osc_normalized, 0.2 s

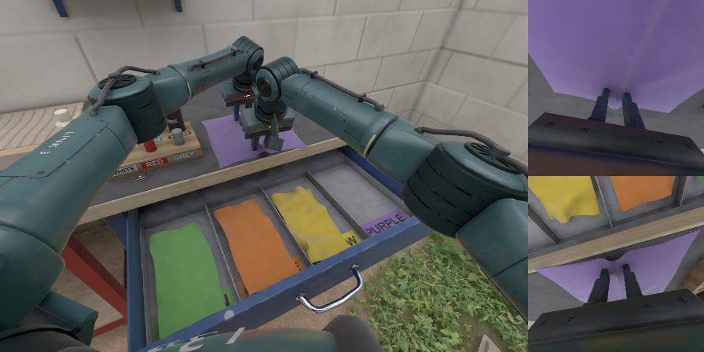R 570 194 859, 33 28 -90, -65 76 0, 25. L 705 305 858, 32 27 -91, -65 76 0, 24. Base. Head 19 41. Camera 108 27 1179, 71 24 -66, 32 -95 0

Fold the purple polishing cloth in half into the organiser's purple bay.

[0.000, 0.000, 0.000, -0.003, 0.008, -0.001, 0.61, -0.004, -0.002, 0.000, 0.002, -0.006, -0.001, 0.61, 0.000, 0.000, 0.000, 0.000, 0.000]
